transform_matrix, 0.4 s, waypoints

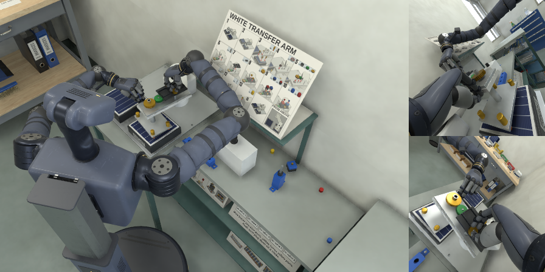R 595 -99 990, 0 0 -100, 31 95 0, 9, tips 14 36 123, 24 57 124, 6 62 125, -9 40 63, -21 39 57. L 552 50 923, -9 -60 -80, 12 79 -60, 0, tips 10 -39 124, 22 -44 123, 6 -50 125, -10 -41 61, -22 -40 55. Base. Camera -496 -497 2101, 61 15 -78, 22 -98 -2
right matrix: -0.951 0.311 0.004 0.595 0.311 0.951 0.002 -0.099 -0.003 0.003 -1.000 0.990; gripper: 0.009; thumb: 0.014 0.036 0.123; index: 0.024 0.057 0.124; middle: 0.006 0.062 0.125; ring: -0.009 0.040 0.063; little: -0.021 0.039 0.057
left matrix: -0.989 0.118 -0.086 0.552 0.146 0.790 -0.596 0.050 -0.002 -0.602 -0.798 0.923; gripper: 0.000; thumb: 0.010 -0.039 0.124; index: 0.022 -0.044 0.123; middle: 0.006 -0.050 0.125; ring: -0.010 -0.041 0.061; little: -0.022 -0.040 0.055
base: 0.000 0.000 0.000

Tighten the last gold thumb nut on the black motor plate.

right matrix: -0.598 0.801 0.000 0.595 0.801 0.598 -0.004 -0.100 -0.003 -0.002 -1.000 0.980; gripper: 0.000; thumb: 0.019 0.066 0.108; index: 0.021 0.044 0.119; middle: 0.005 0.046 0.117; ring: -0.010 0.040 0.059; little: -0.021 0.039 0.054
left matrix: -0.989 0.118 -0.088 0.551 0.147 0.789 -0.596 0.048 -0.001 -0.603 -0.798 0.923; thumb: 0.011 -0.043 0.123; index: 0.023 -0.049 0.125; middle: 0.006 -0.048 0.124; ring: -0.010 -0.040 0.061; little: -0.021 -0.040 0.055
